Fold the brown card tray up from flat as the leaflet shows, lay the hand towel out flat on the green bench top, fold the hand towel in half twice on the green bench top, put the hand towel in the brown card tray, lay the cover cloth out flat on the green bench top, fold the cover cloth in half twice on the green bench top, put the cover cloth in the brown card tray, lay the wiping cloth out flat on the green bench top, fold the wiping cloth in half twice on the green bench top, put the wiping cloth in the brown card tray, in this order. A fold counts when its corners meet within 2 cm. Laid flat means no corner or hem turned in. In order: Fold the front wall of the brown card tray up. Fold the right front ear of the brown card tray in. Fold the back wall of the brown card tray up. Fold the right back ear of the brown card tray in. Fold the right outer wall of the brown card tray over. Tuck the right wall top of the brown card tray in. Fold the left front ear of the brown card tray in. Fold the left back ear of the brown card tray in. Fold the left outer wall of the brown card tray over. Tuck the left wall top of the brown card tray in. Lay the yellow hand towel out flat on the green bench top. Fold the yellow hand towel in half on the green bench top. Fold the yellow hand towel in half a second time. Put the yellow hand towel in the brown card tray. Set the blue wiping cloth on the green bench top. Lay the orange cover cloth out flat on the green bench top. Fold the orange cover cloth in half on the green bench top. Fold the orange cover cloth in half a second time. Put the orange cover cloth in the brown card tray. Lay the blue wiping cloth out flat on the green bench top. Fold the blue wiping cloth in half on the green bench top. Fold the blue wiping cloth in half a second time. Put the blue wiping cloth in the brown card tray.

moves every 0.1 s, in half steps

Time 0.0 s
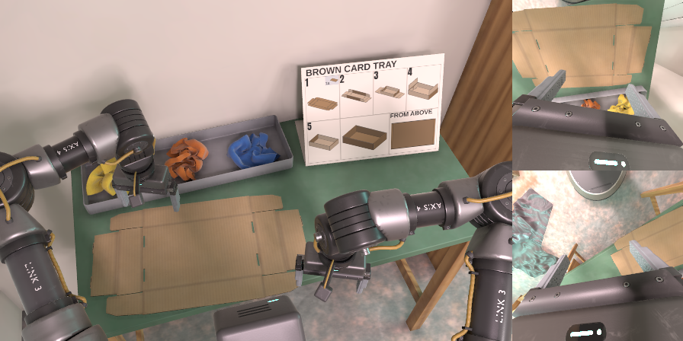C552 R532734360500600500401500514110e593658361 L435736412500600500401500514110e392659370

hold
B504500505
B514500517
B529501535
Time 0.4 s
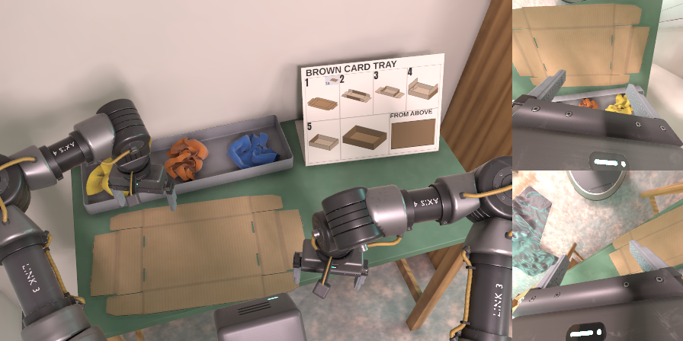C552 R531733363500600501401500511110e591658365 L432735412500600501401500511110e390659370

L496504507 B542502551
R494504513 L494508510 B552503562
B558503568
L496502499 B561504572
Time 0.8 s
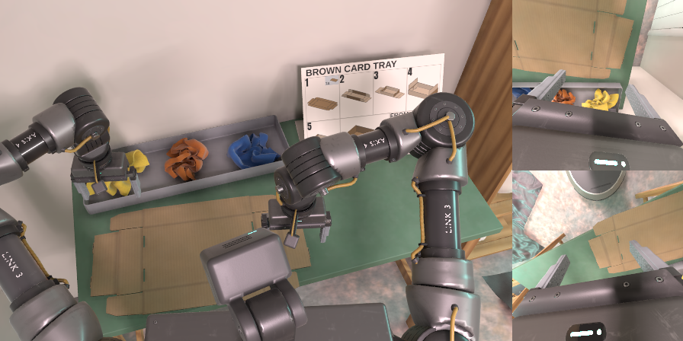C552 R514734390500600500400500493110e575658398 L408736420500600500400500493110e376659370

B558504569
B552503561
B542502548
B528501533
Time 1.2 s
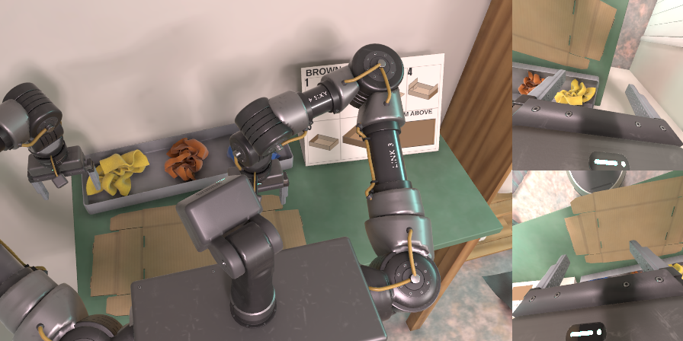C552 R494734411500600500403500477110e552658431 L385736423500600500403500477110e361659368

L505496497 B513501516
R508496491 L510492495
hold
R507498495
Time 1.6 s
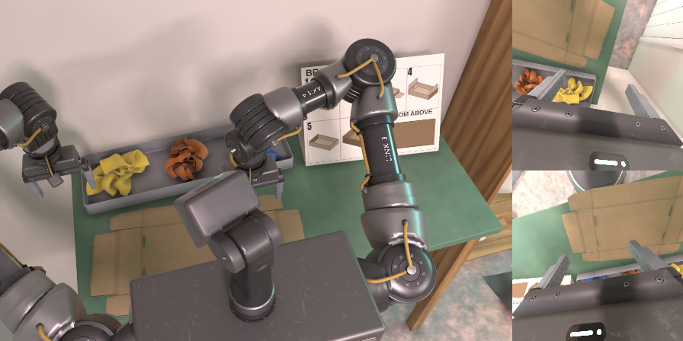C552 R494733411500600500403500476110e548658435 L384735422500600500403500475110e359659368

L499502502
hold
hold
hold
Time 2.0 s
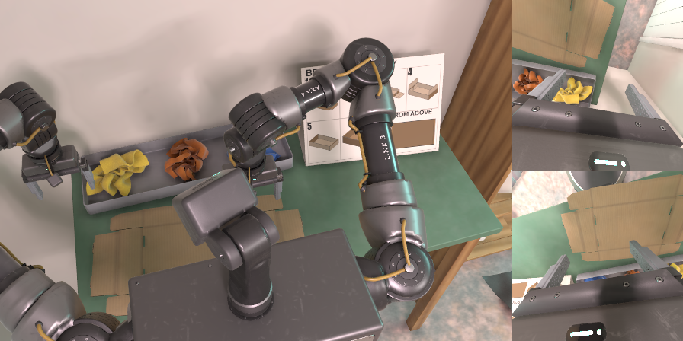C552 R493734412500600500403500476110e549658435 L383736423500600500403500475110e359659368

hold
hold
hold
B500500500
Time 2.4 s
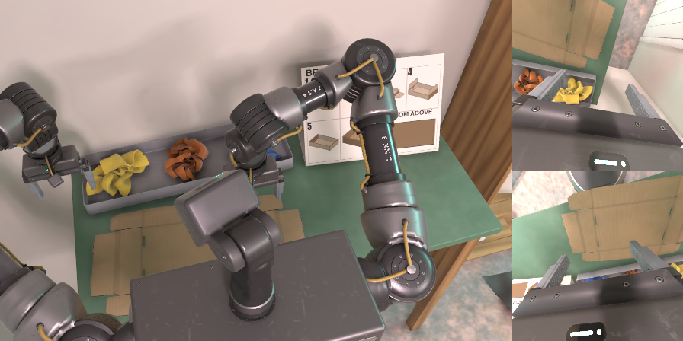C552 R493734412500600500403500475110e549658435 L384736422500600500403500475110e359659368

hold
hold
hold
hold
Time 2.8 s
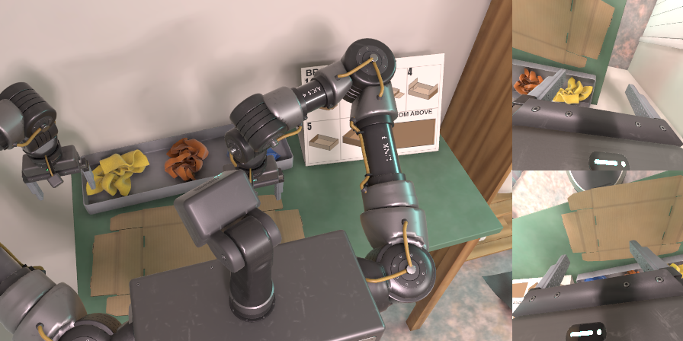C552 R493734411500600500403500475110e549658435 L384736422500600500403500475110e359659368

R500500497500506500500 L507500501500506500500
R499500492502510501500e498484493 L513502501500510497500e506490500
R499502489503514500500 L518502497500514497500
R498502487503514500500e494478489 L520500496501516498500e507486498
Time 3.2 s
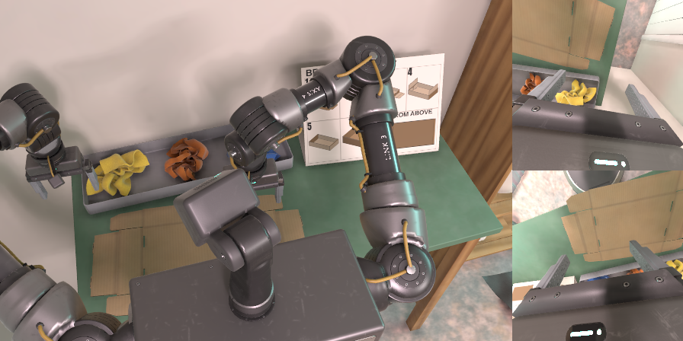C552 R493734410500600501402500483110e548656434 L386736422501600500402501483110e360658368

R498504487502516501500e492480491 L521500497501518498500
R498504487502518501500 L523504498501518496500e507488501
R499506486503520503500e491476486 L525506498501518496500
R498510485504522501500e487468481 L527508500501520496500
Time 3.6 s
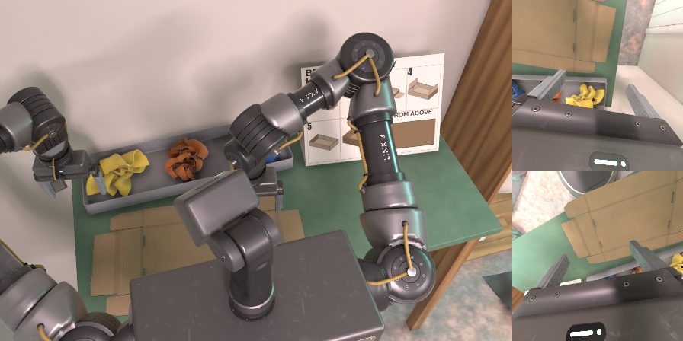C552 R493735407499600503400499496110e546652432 L391737422503600500400503495110e361656368

R497510482504524501500e484464478 L530508499501524496500
R497512482504524501500e482470481 L532512496501526496500
R497516482503526503500e480474483 L537514497503528497500
R499522480503530503500 L541518499504530495500
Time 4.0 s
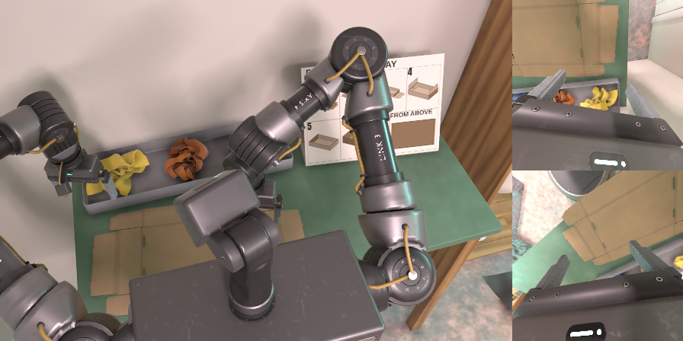C552 R492738404499600506401498514110e542645428 L398740421506600501401506514110e362657370

R499528480503532503500 L542524497502532494500
R499530480505534504500 L544528498502534494500
R496534480505536504500 L545532497505536494500
R497536479506536505500 L548536497505538494500
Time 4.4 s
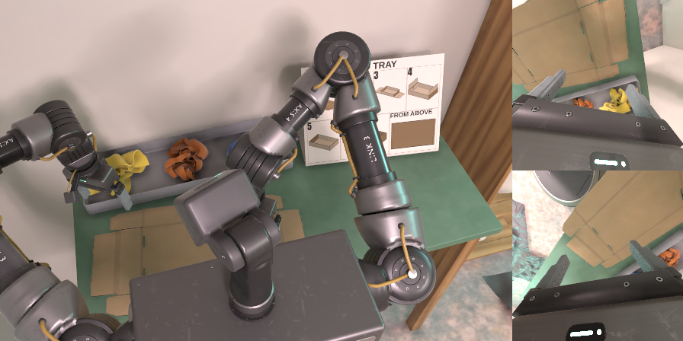C552 R491745400499600510407495537110e535648428 L407745421510599502408509538110e363660373

R499540480506538505500e453516493 L551538496505538494500
R500544482506538505500 L551542496505538494500
R500546484505538507500 L552544498507538495500
R500548484505538507500 L554548496507538495500e516522527
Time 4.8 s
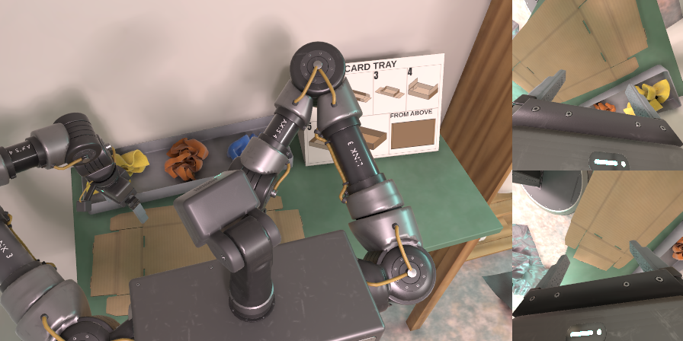C552 R491754396498599514421489560110e526652427 L417754420514599502422510562110e365665378

R499548486505538507500 L554548496507538495500
R501550487505538507500 L552546495508538494500
R498550490505536507500 L549546492508536494500
R497550492505534507500 L546548493507534495500
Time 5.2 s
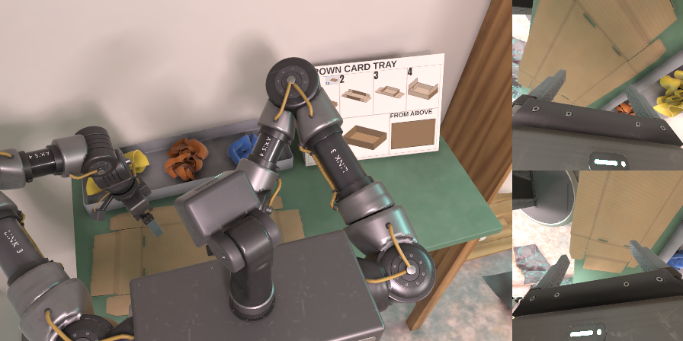C552 R491764394498598518440484578110e515660426 L427764419518598503441509580110e369670383

R498546493505532507500 L545546494507532495500
R501544493505532507500 L545546494507530495500
R502544494505528507500 L542546494507528495500
R500546494502526507500 L538548493505526497500
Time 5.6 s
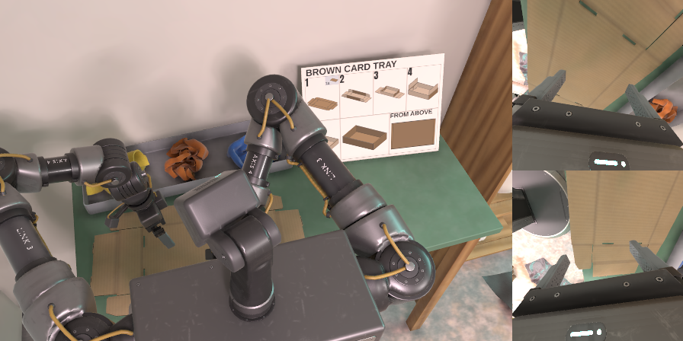C552 R491772393497598521456480588110e507669424 L435772418521598503457507590110e372678389

R500548494502524507500e470542492 L536550495505524497500e522532524
R500546497503522505500 L531550495505522497500
R503544497503520505500 L530550497507520498500
R501540496502518504500 L527546497505518497500
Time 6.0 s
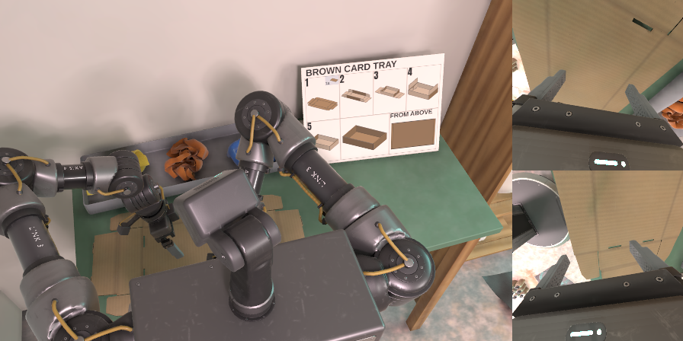C552 R491781392497597523472477593110e501678423 L442783417523597503472504596110e376685393

R501536496502516504500 L525544495504516498500
R500534497502514504500 L521540497504514498500
R501534498502514504500e493546499 L520540496504512498500
R501530498502512504500 L517534499504512498500
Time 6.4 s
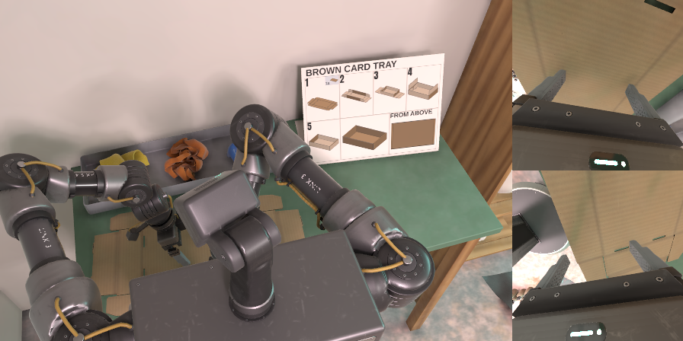C552 R491790391497597525484475595110e499686422 L447792417525597503483501599110e379692396

R501518498500508503500 L510522498
hold
L501500498
hold
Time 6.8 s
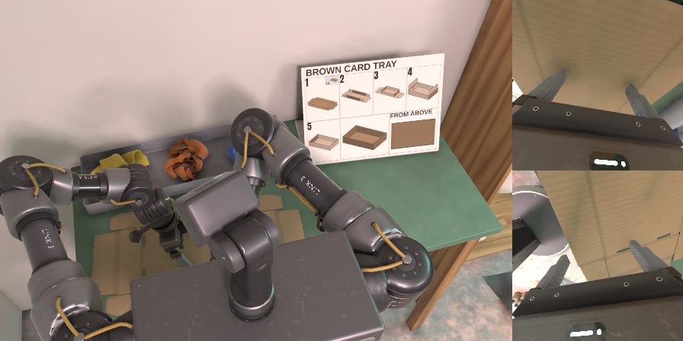C552 R491791391496597525487475596110e499689423 L448794417526597503486500599110e380695396

hold
R500506503 L499504502
R500512506 L499508502
R500516506 L497510500
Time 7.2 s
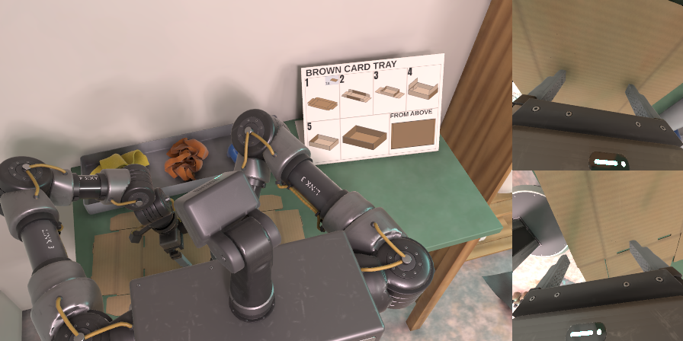C552 R491792392496597525486475596110e499690423 L448795417526597503486500599110e380695396

R500516506 L500510500
R500516506 L500510500e505502504
R500514506 L501508498
L501506498
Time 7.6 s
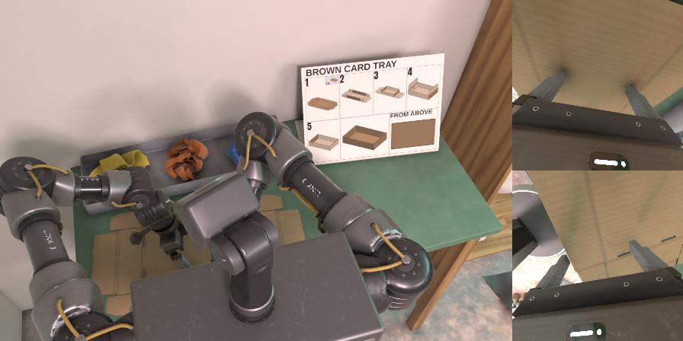C552 R491796393496597525486475596110e501693424 L447796417525597504486500599110e381696396

hold
hold
R499502504
R498502509
R499502510
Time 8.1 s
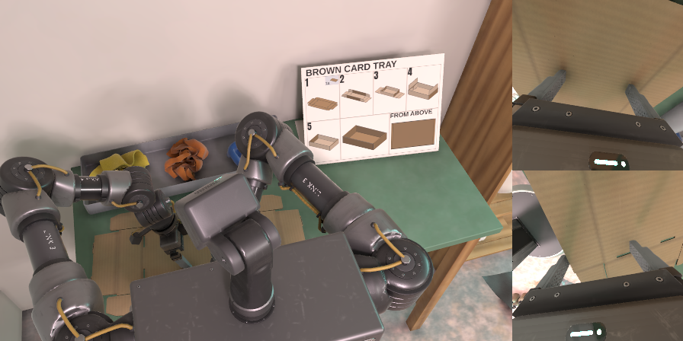C552 R491796394496597525486475596110e502694425 L447796417525597504486500599110e381696396

R500500506
R500496506
R500492503
R500488503
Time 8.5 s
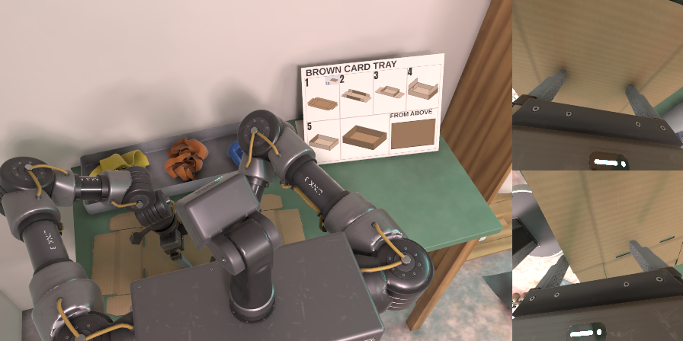C552 R491795394496597525486475596110e502693425 L447796417525597504485500599110e381696396

R500484503
R499480504
R498478506 L500506497500502500500
R496476507
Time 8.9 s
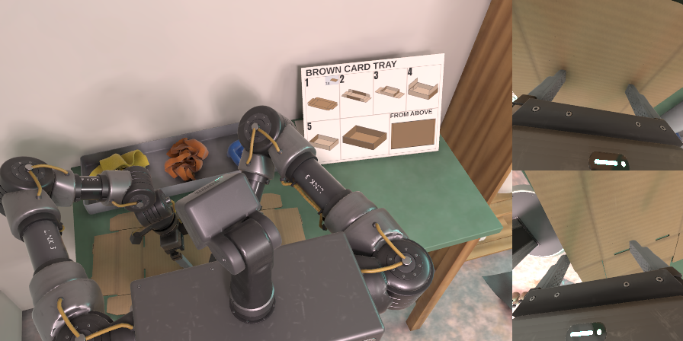C552 R491792395496597525486475596110e503690425 L448796417525597504485500599110e381696396

R498476509
R498478509
R498480511
R498480511
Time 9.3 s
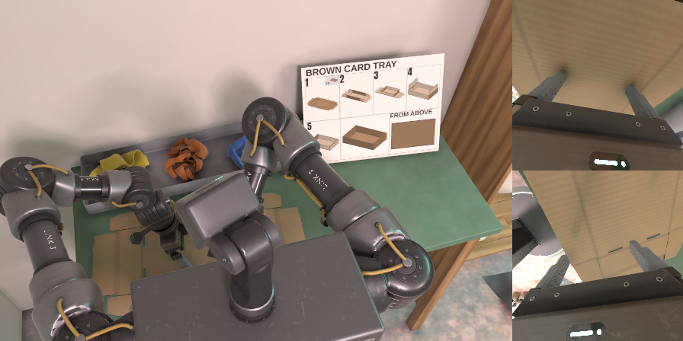C552 R490787397496597525486475596110e505685426 L448796417526597504485500599110e381696396

R498484511
R498490509
hold
hold
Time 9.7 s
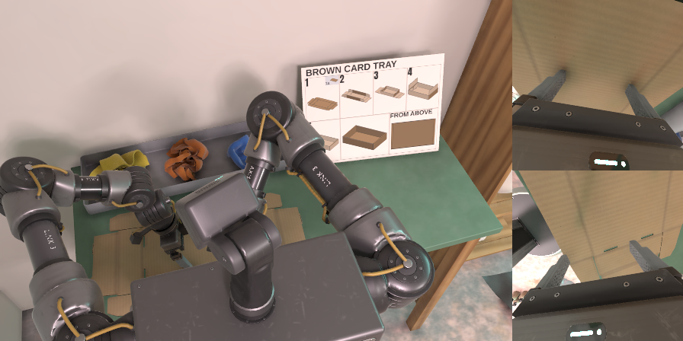C552 R490785398496597525486475596110e507682427 L448796417526597504485500599110e381696396

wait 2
R500502500e494500495 Le502504501
Re493500496 Le504502501
Re496502499 Le504500501
Re496502502 Le504498501
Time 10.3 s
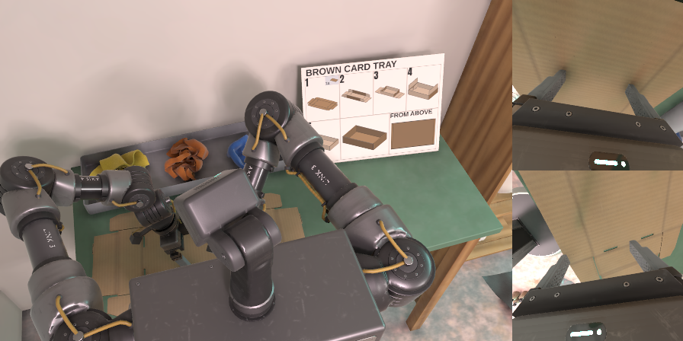C552 R490785398496597525486475596110e506682427 L448796417526597504486500599110e381695397

Re496502502 L498508499e504496501
Re497500500 Le507494501
Re499504502 Le507494501
Re499502502 Le507494501
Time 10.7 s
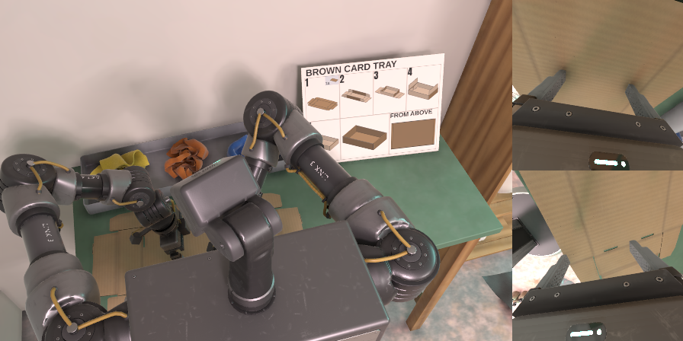C552 R490785398496597525486475596110e506682428 L448796417526597504486500599110e382694397

Re500500500 Le506496500
Re501500498 Le506498500
Re501500498 Le504496498
Re503500500 L498506499e506496500
